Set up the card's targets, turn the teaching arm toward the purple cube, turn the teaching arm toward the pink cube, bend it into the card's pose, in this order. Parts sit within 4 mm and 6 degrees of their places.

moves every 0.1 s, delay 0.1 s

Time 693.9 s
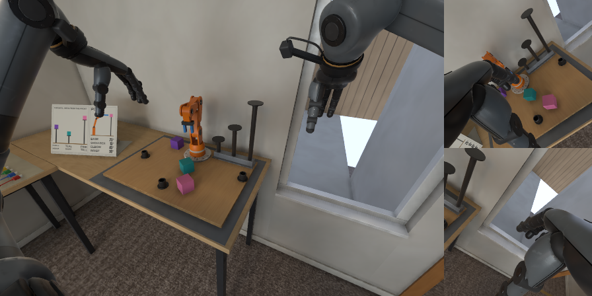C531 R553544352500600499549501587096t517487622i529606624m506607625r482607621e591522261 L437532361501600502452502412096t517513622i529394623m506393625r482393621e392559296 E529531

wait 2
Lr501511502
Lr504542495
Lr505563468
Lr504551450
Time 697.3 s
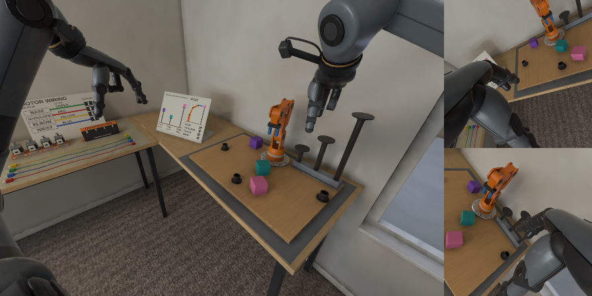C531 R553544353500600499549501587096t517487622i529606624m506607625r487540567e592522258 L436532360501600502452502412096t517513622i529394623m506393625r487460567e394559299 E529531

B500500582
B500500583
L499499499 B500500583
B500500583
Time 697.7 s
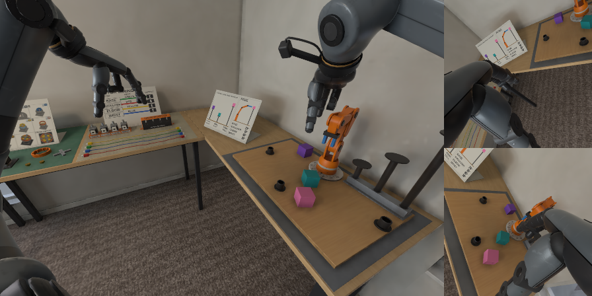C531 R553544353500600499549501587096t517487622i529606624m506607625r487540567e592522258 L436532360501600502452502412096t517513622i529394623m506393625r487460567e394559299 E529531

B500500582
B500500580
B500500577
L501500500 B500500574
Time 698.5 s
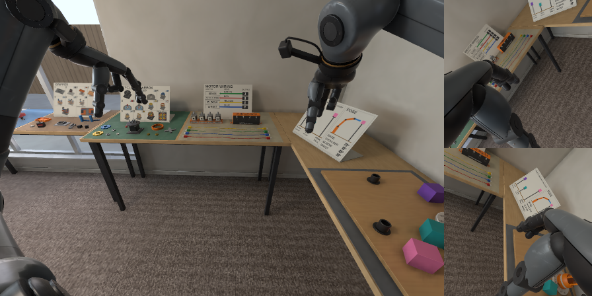C531 R553544353500600499549501587096t517487622i529606624m506607625r487540567e592522259 L436532360501600502452502412096t517513622i529394623m506393625r487460567e394559298 E529531

B500500547
B500500541
R501500499 L502500500 B500500534
B500500527
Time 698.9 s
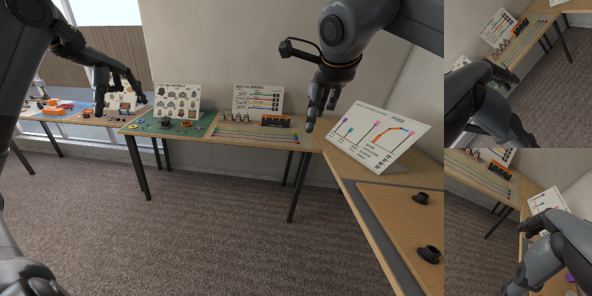C531 R553544353500600499549501587096t517487622i529606624m506607625r487540567e591522260 L436532360501600502452502412096t517513622i529394623m506393625r487460567e393559298 E529531

B500500519
R502500500 B500500512
R503500499 L502499500
R502500499 B504500501
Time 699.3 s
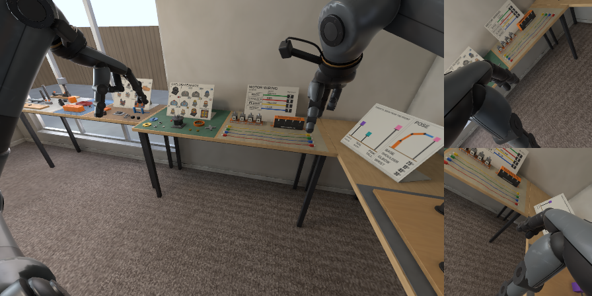C531 R553544352500600499549501587096t517487622i529606624m506607625r487540567e591522261 L437532361501600502452502412096t517513622i529394623m506393625r487460567e392559297 E529531

B511500499
B519500499
B526500499
B533500500
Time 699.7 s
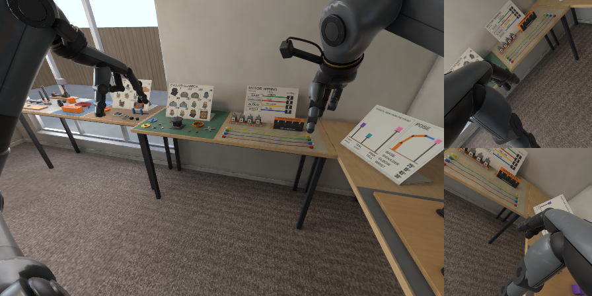C531 R553543352500600499549501587096t517487622i529606624m506607625r487540567e591522261 L437532361501600502452502412096t517513622i529394623m506393625r487460567e392559296 E529531

B540500500
B547500499
B552500499
B557500500
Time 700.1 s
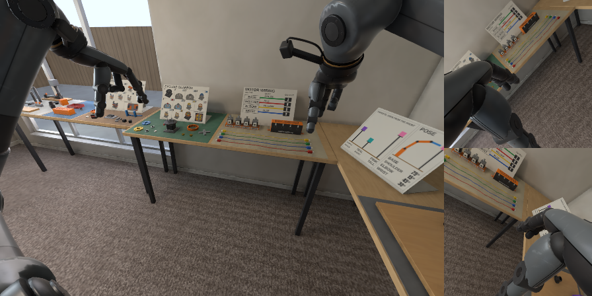C531 R553543352500600499549501587096t517487622i529606624m506607625r487540567e590522259 L437532361501600502452502412096t517513622i529394623m506393625r487460567e391559294 E529531

B562500500
B565500500
B567500499
B569500499
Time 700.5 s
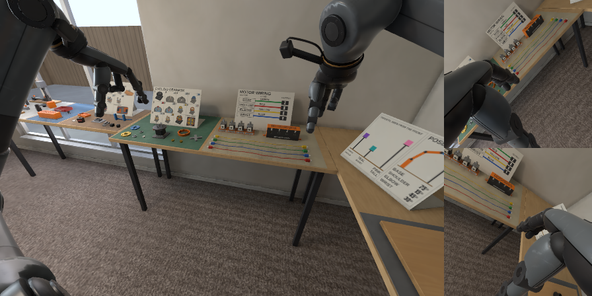C531 R553544352500600499549501587096t517487622i529606624m506607625r487540567e589522258 L437532361501600502452502412096t517513622i529394623m506393625r487460567e390559293 E529531

B570500499
B570500500
B569500500
B567500500
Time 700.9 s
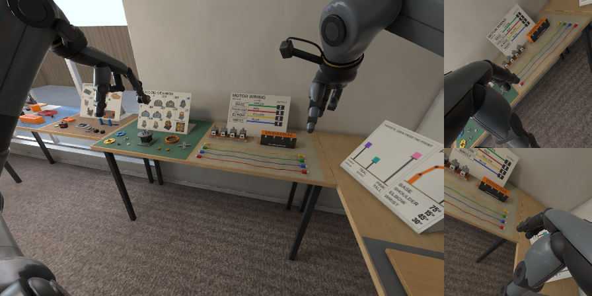C531 R553544352500600499549501587096t517487622i529606624m506607625r487540567e589522258 L437532361501600502452502412096t517513622i529394623m506393625r487460567e390559293 E529531

B564500500
B561500500
B557500499
B552500499
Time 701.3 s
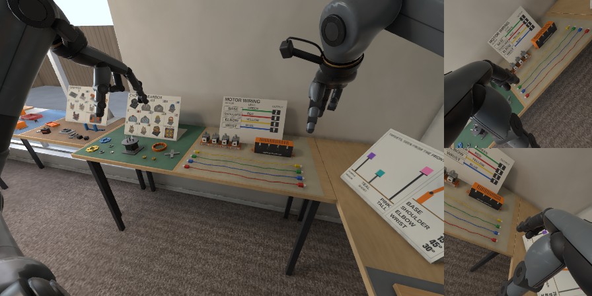C531 R553544352500600499549501587096t517487622i529606624m506607625r487540567e589522258 L437532361500600502452502412096t517513622i529394623m506393625r487460567e390559293 E529531

B546500499
B540500500
B534500500
B526500500
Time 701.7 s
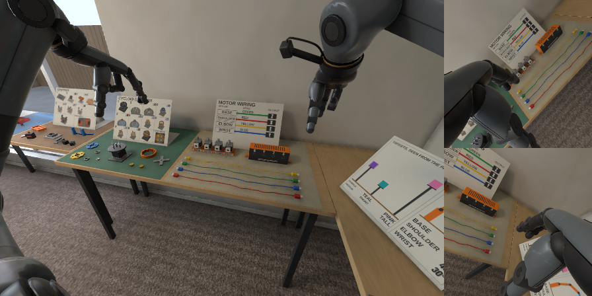C531 R553544352500600498549501587096t517487622i529606624m506607625r487540567e590522259 L437532361500600502452502412096t517513622i529394623m506393625r487460567e391559294 E529531

B518500500
B511500500
hold
B500500495
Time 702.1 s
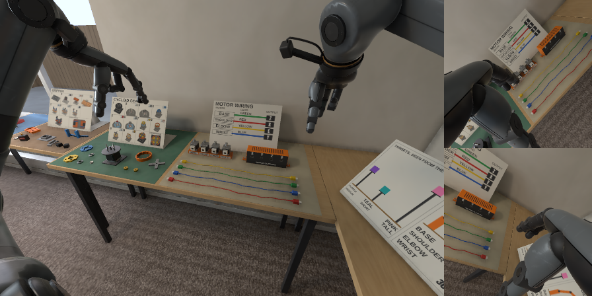C531 R553544352500600498549501587096t517487622i529606623m506607625r487540567e591522260 L437532361500600502452502412096t517513622i529394623m506393625r487460567e391559296 E529531

B499500487
B500500477
B500500469
R504501501 L503500501 B500500461
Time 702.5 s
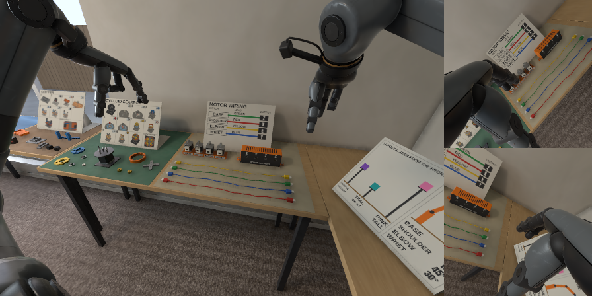C531 R553544352500600499549501587096t517487622i529606623m506607625r487540567e591522263 L437532361501600502452502412096t517513622i529394623m506393625r487460567e391559295 E529531

B500500455
L501499499 B500500448
R500499498 B500500443
L501500500 B500500437
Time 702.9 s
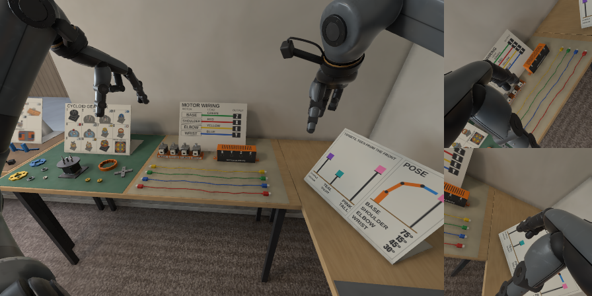C531 R553544352500600499549501587096t517487622i529606623m506607625r487540567e590522263 L437532361501600502452502412096t517513622i529394623m506393625r487460567e390559294 E529531

B500500432
R501500500 B500500427
B500500423
R501500499 L501499499 B500500420
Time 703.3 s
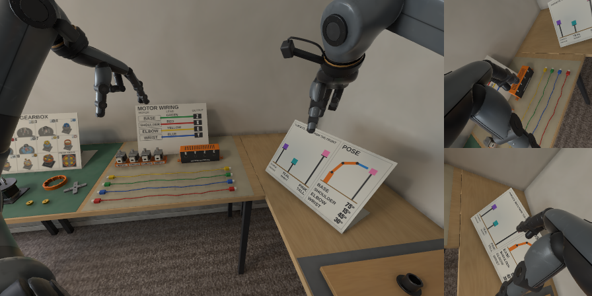C531 R553544352500600499549501587096t517487622i529606623m506607625r487540567e590522264 L437532361501600502452502412096t517513622i529394623m506393625r487460567e390558293 E529531

B500500418
B500500418
B500500417
R500499499 B500500418
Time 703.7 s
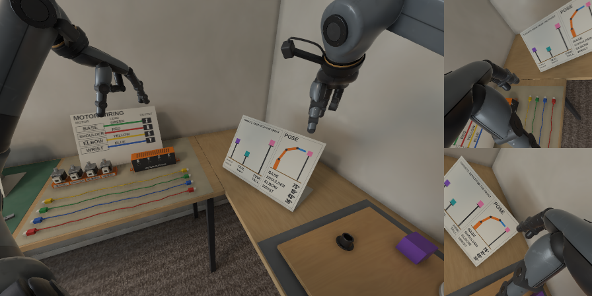C531 R554544352500600499549501587096t517487622i529606623m506607625r487540567e590522264 L437532361501600502452502412096t517513622i529394623m506393625r487460567e389558293 E529531

B500500419
B500500422
B500500425
B500500429
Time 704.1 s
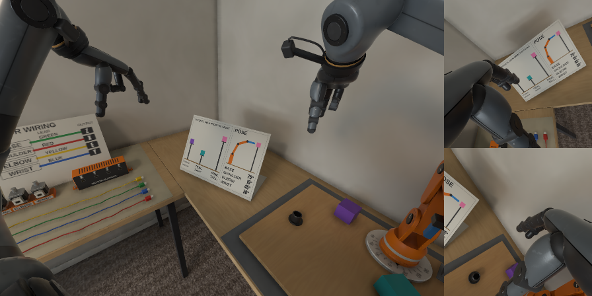C531 R554544352500600499549501587096t517487622i529606623m506607625r487540567e590522264 L437532361500600502452502412096t517513622i529394623m506393625r487460567e389558293 E529531

B500500433
R499500500 B500500439
L499500499 B500500445
B500500452
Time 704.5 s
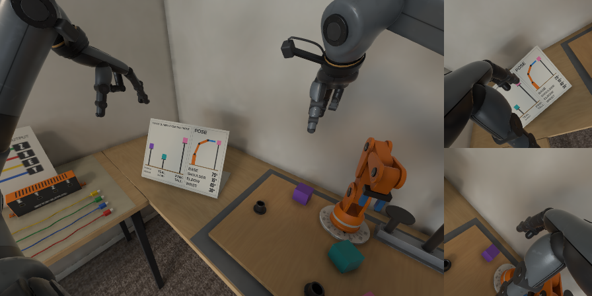C531 R553544352500600499549501587096t517487622i529606624m506607625r487540567e590522263 L437532361500600502452502412096t517513622i529394623m506393625r487460567e390558294 E529531

B500500459
B500500467
R499500500 B500500475
R498500500 L499500499 B500500482
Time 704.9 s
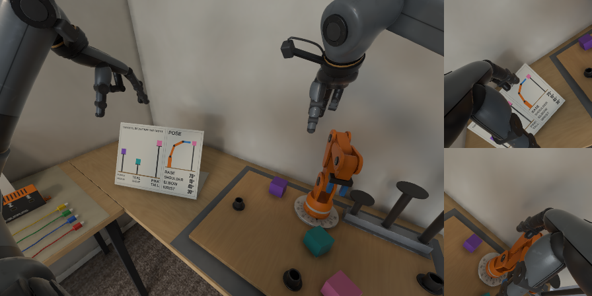C531 R553544352500600499549501587096t517487622i529606624m506607625r487540567e591522262 L437532361500600502452502412096t517513622i529394623m506393625r487460567e391558295 E529531

L498500499 B500500490
hold
R499499500
L499500500
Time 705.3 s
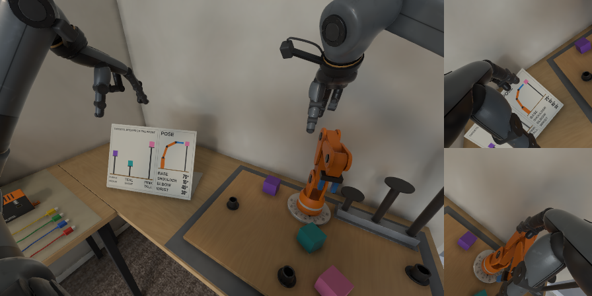C531 R553544352500600499549501587096t517487622i529606624m506607625r487540567e591522261 L437532361500600502452502412096t517513622i529394623m506393625r487460567e392559296 E529531

hold
hold
hold
R500502500 L500502500
R500508500e500508500 L500508500e500508500
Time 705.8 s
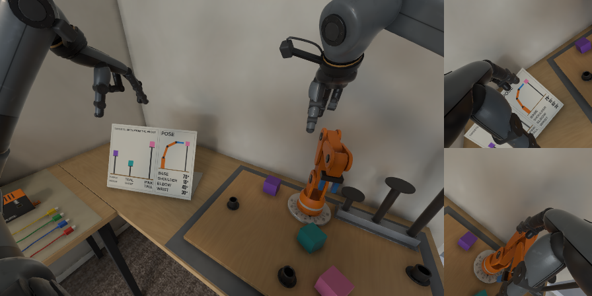C531 R553544352500600499549501587096t517487622i529606623m506607625r487540567e591522261 L437532361501600502452502412096t517513622i529394623m506393625r487460567e392559296 E529531

R500516500e500517500 L500516500e500516500
R500522500e501522500 L500522500e500522500
R500524500e501521500 L500523500e500523500
R500522500e501520499 L500521500e500521500
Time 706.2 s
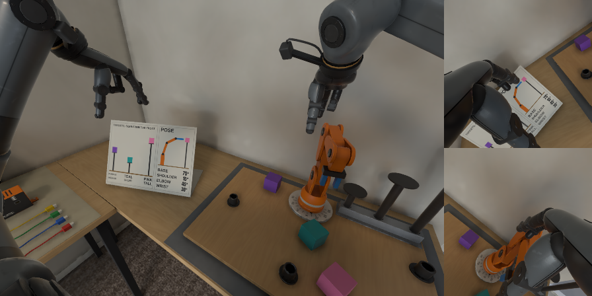C531 R553544352500600499549501587096t517487622i529606623m506607625r487540567e591523261 L437533361501600502452502412096t517513622i529394623m506393625r487460567e392560296 E529531

R500515499e499518500 L500515499e500515500
Re498510500 L500506499e500507500
hold
hold
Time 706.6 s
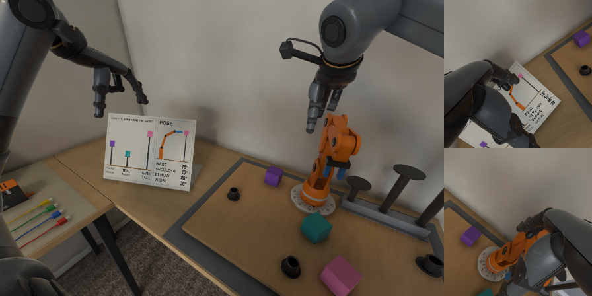C531 R553544352500600499549501587096t517487622i529606623m506607625r487540567e591522261 L437532361501600502452502412096t517513622i529394623m506393625r487460567e392559296 E529531

hold
hold
E498500
E481503
E452509
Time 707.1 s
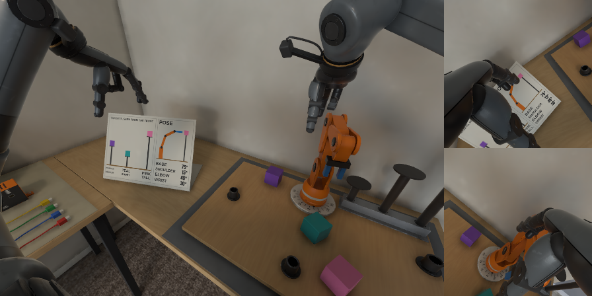C531 R553543352500600499549501587096t517487622i529606623m506607625r487540567e591522261 L436532360501600502452502412096t517513622i529394623m506393625r487460567e392559296 E529531

E422514
E406517
E411516
E437512
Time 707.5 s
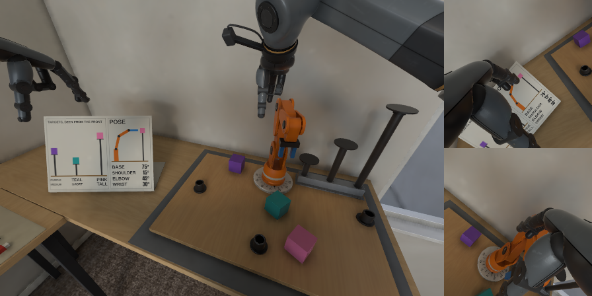C534 R517542362500600499524501597096t517487622i529606623m506607625r487540567e578521285 L402531339500600502478502403096t517513622i529394623m506393625r487460567e377557265 E513534

hold
hold
hold
hold
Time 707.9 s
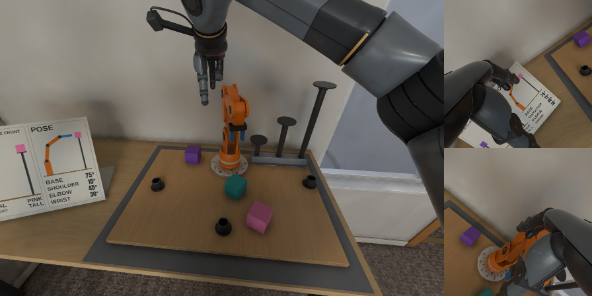C536 R487541363501600499503501600096t517487622i529606623m506607625r487540567e564520301 L380530316500600502499502400096t517513622i529394623m506393625r487460567e371557238 E501536

hold
hold
R506496500500505501500 L496501511500497498500e500492497
R511491500500510502500 L491503523500495495500e500485493
R515487500500513502500 L489505529500494494500e501481497
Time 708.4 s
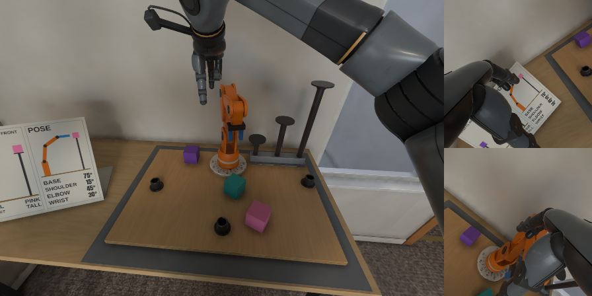C536 R487541363500600499505501600096t517487622i529606623m506607625r487540567e564519301 L379530317501600502501502400096t517513622i529394623m506393625r487460567e371555237 E501536

R518485499500515502500t500503501i500498501m500497500 L488507532501493494500
R519484500501517503500t500504501m500498500 L484511531501493495500
R519484501501518503500t500512503i500494502m500494501r500500498 L479513527501493496500
R519486502501517503500t500503501i500497501m500496500r500500499 L478512524502492497500
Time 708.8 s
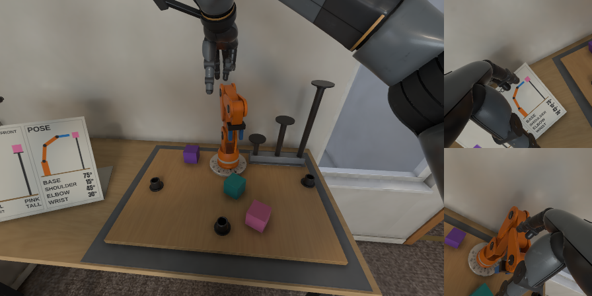C536 R494534364496600500528501596096t517489623i529605624m506605625r487540567e565516299 L373533330509600502511501401096t517513622i529394623m506393625r487460567e372547237 E501536

R518487503502517504500t500506500i499494500m500493500r500500501 L479508522502491497500
R518488503502517504500i500496500m500496500r500500501 L484505519501492497500
R519490503503517504500t500506500i500495500m500494500 L489503515501494497500
R518492504504517505500i500497500 L494502508
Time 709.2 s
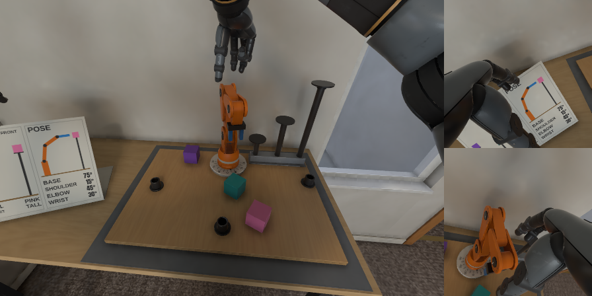C536 R502528366490599504552501585084t517498624i528597625m506598625r487540567e566513297 L365537340514599504523501403096t517513622i529394623m506393625r487460567e373541238 E501536

R516493505504517505500t500504500i499494500m500494500
R515495507504516505500t500504500i499490500m500495500 L499500500501499500500
R514497510505515505500t500506500i499490500m500493500
R514500512506514505500t500509500i499492500m500490500
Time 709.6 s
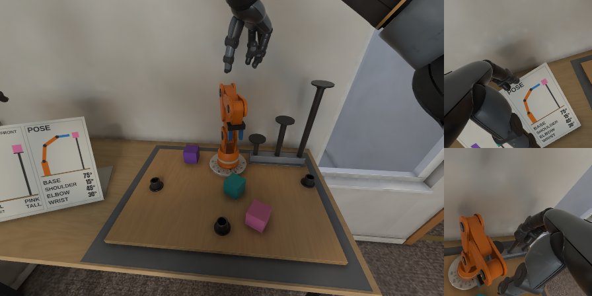C536 R509525369484598514572502570072t517503624i528590625m506592625r487540567e567511296 L363538342516599506526502403096t517513622i529394623m506393625r487460567e373539239 E501536

R513503513507512505500t500507500i500501500m500496500r500500499
R512508512508511505500t500499500i500500499r500501500
R512512511508510505500t500502500i500497500m500497500r500501500 L501499500
R514517511509509505500t500503500i500496500r500500501
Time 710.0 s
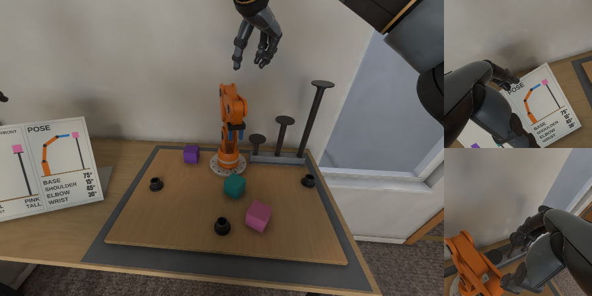C536 R514526376481594527584502554059t517510624i527585625m506585625r487540566e570513296 L363538342516599506526502404096t517513622i529394623m506393625r487460567e373539238 E501536

R516522511510509505500t500503500
R520528509511510506500t500504499i500497499m500497499r500499500
R523532507511511506500t500514498i499492499m500492498r500500497
R523533505511510504500t500501500i500499500m500499500r500500499
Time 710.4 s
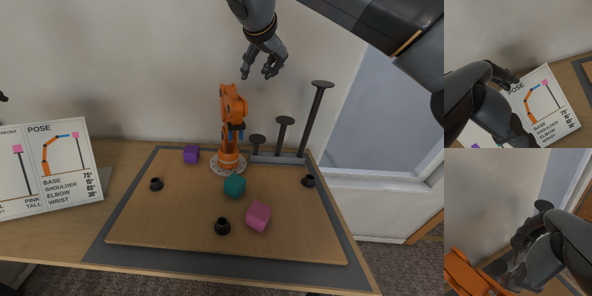C536 R521535382478587544591502542052t517512624i527581625m506581625r487540567e579518296 L363538342516599506526502403096t517513622i529394623m506393625r487460567e373539238 E501536

R522532504511509504500t500497500i500503500m500502500
R521534504511509504500m500504501
R522536505511509503500i500502500r500500501
R525540506512510503500
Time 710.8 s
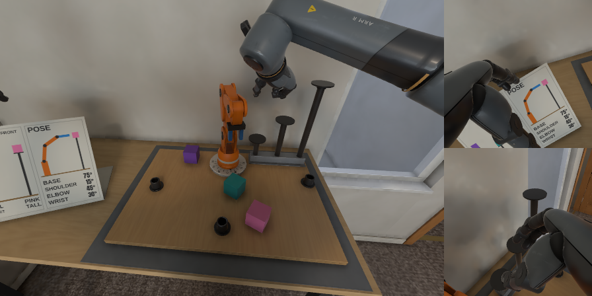C536 R531549385480577561596502528050t517514623i527580624m506580624r487540566e589525294 L363537342516599506526502403096t517513622i529394623m506393625r487460567e373539239 E501536

R527544505512510503500
R527545505512509502500
R525544505512509501500
R522539503511508501500
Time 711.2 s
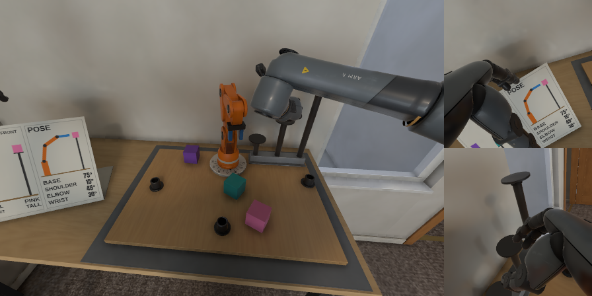C536 R543567388487563577599502515052t517513623i527581625m506581625r487540567e595533293 L363537342516599506526502403096t517513622i529394623m506393625r487460567e373539238 E501536

R519534502509507501500
R516529501508506500500
R514526501507505500500
R513523502506504500500
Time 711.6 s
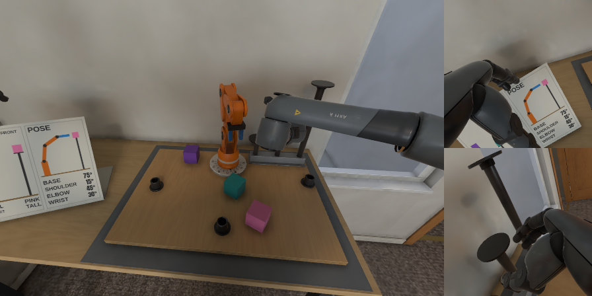C536 R553581390495551586600502504052t517513623i527581625m506581625r487540567e597541293 L363537342516599506526502404096t517513622i529394623m506393625r487460567e373539238 E501536

R511518502505504500500
R507510500
hold
hold
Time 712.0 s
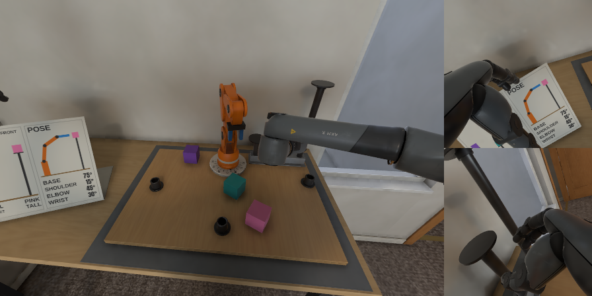C536 R557589391500544590600502499052t517513623i527581625m506581625r487540567e597545293 L363538342516599506526502404096t517513622i529394623m506393625r487460567e373539238 E501536

hold
R501502510 L500500500
R502505519
R503506523
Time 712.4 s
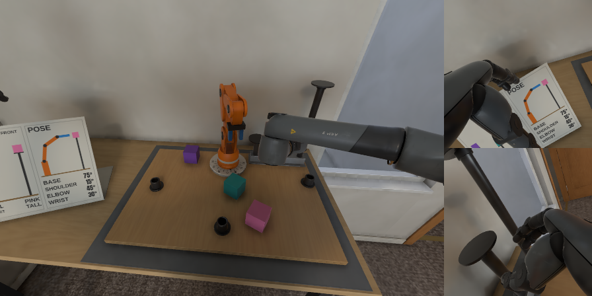C536 R558589393500544590600502499052t517513623i527581625m506581625r487540567e597545294 L363537342516599506526502404096t517513622i529394623m506393625r487460567e373539239 E501536

R504505524
R503503520
R501502515t500504500i500497500m500497500
R500500509t500509500i499492500m500492500e493499505
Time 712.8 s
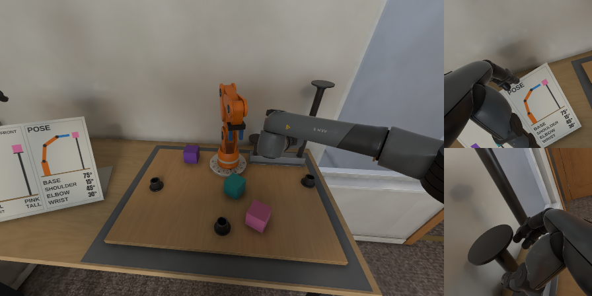C536 R559591402500545589600502499052t517513623i527581625m506581625r487540567e592548297 L363538342516599506526502404096t517513622i529394623m506393625r487460567e373539238 E501536

R499500504t500512500i499488500m500488500e496496502
Rt500511500i499488500m500488500
R500501501t500509500i499488500m500488500
Rt500508500i500495500m500495500
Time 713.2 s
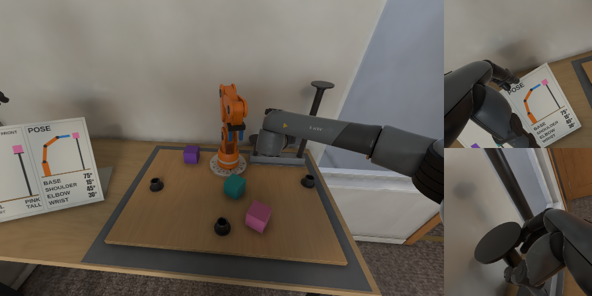C536 R559592405500545589600502499029t517524623i526569625m506569625r487540567e591548298 L363538342516599506526502404096t517513622i529394623m506393625r487460567e373540238 E501536

R500501501t500502500i500495500m500495500e498495500
R499500500i500498499m500498499e498494500
R499498500t500508497i500494498m500495497r500500497e497493501
R499494500t501516495i499492497m500493496
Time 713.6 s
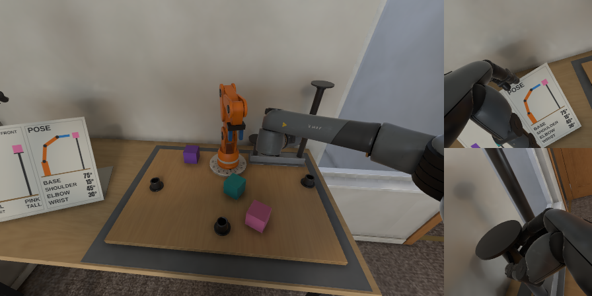C536 R559592406500544590600502499021t517527624i525564625m506563625r487540567e590546299 L363538342516599506526502403096t517513622i529394623m506393625r487460567e373539239 E501536

R500489500t502517495r500500497
R501482499t502517495i499491498m500492498r500500497
R502478499r500500497
R501479499r500500497
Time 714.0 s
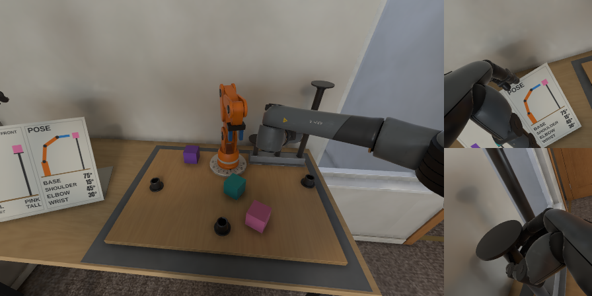C536 R558587405500545589600502499018t517528623i525563624m506563624r487540563e590543298 L363538342516599506526502403096t517513622i529394623m506393625r487460567e373539238 E501536

R500483500r500500497
R500490500
Rr500501497
hold
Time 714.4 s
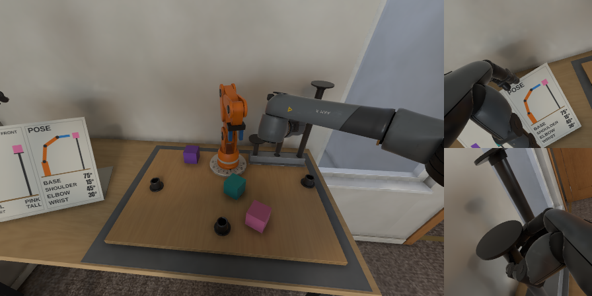C536 R559580405500545589600502499018t517528623i525563625m506562625r487540559e591540297 L363538342516599506526502404096t517513622i529394623m506393625r487460567e373539238 E501536

hold
R496490490499497500500r500501499
R490479479497494500500
R485470470496492500500
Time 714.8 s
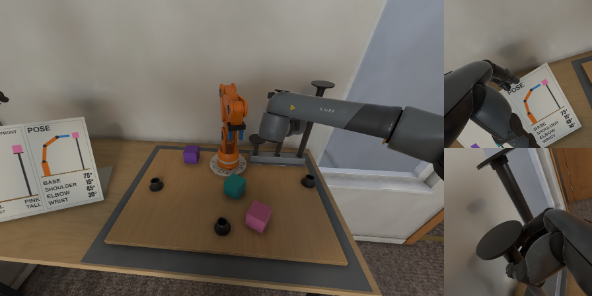C536 R557577402497546589600502502018t517528623i525563625m506562625r487542557e592539296 L363538342516599506526502403096t517513622i529394623m506393625r487460567e373539238 E501536

R482467465496490500500
R479466464495489499500
R478467465495489499500
R477470467496489499500
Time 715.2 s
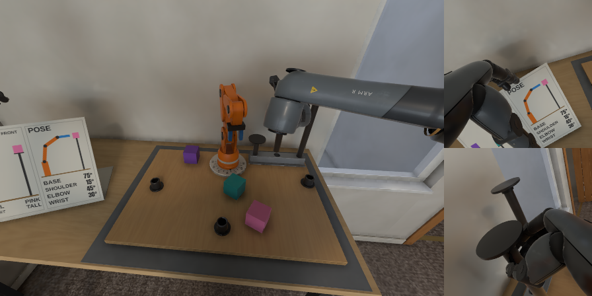C536 R548564387484552584598502517018t517528623i525563625m506562625r487542557e600531288 L363538342516599506526502403096t517513622i529394623m506393625r487460567e373539239 E501536

R477473468496488499500
R474478471497488499500
R471483473498488499500
R470488475498488500500
